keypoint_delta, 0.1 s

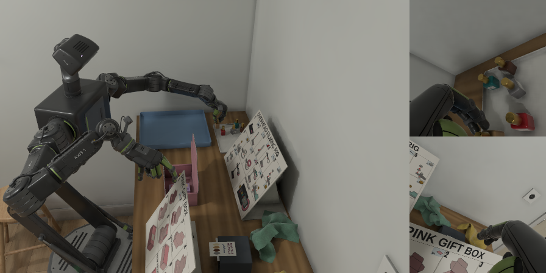R -131 810 964, 20 98 -4, 96 -21 -20, 96, tips 15 -12 123, 23 106 124, 6 106 125, -10 40 66, -21 39 60. L 99 1069 1755, -10 98 14, -80 0 -60, 12, tips 15 -31 125, 24 -56 126, 6 -59 125, -10 -40 66, -21 -39 60. Base. Camera 1142, 1 56 83, 100 -3 0

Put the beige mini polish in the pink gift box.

R500500500499500500499500500t500500500i499500500m499500500r500500500l500500500 L500469501504500503496500498t500500500i500506500m500501499r500500500l500500500 B500500500
